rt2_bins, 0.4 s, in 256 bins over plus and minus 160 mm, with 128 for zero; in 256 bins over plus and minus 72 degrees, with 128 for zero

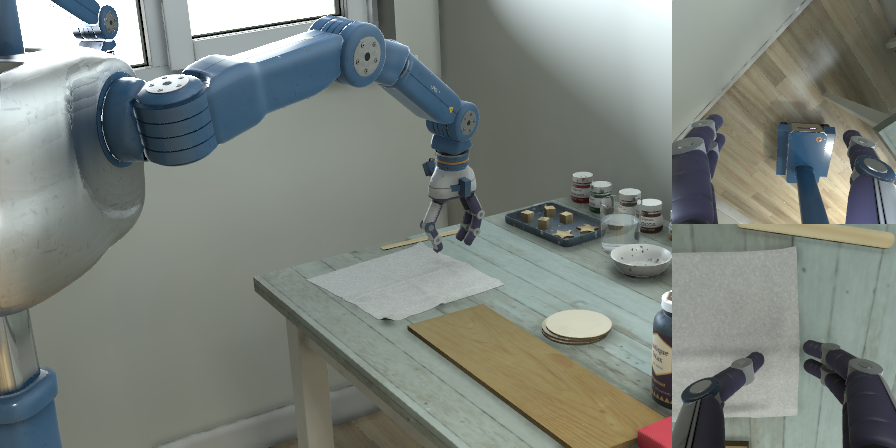R 654 -452 56, 9 7 -99, 77 -64 3, 43, tips 0 -31 145, 12 29 147, -12 30 147. L 659 225 229, 0 0 -100, 0 -100 0, 126, tips 0 75 145, 12 -74 147, -12 -74 147. Camera -1117 -874 759, 88 32 -34, 31 -95 -8

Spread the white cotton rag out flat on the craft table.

0 131 127 115 124 135 128 169 128 128 128 128 128 128 128 128 128 128 128 128 128 128 128 0 128 128 128 128 128 128 128 128 128
